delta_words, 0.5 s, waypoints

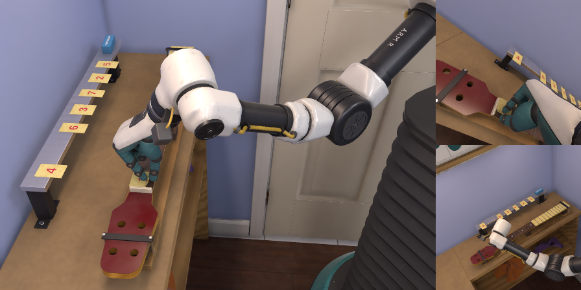R -134 558 554, 8 100 -1, -98 8 17, 0, tips 15 32 126, 17 49 125, 6 44 65, -10 42 58, -22 42 52. Base. Camera 617, 0 66 75, 100 0 0

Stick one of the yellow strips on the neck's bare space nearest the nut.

R right 1 down 2 near 1 tipaway 0 open 14t499484501i500501501m500501499r500500500l500500500 B500500500
